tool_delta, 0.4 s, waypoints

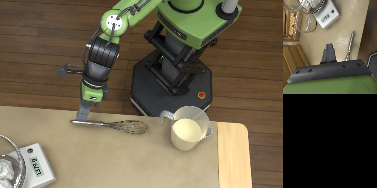R -177 801 306, -36 81 -46, -19 42 89, 0. Camera 1002, 0 91 42, 100 0 0

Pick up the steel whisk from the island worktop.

R487515515492493505533
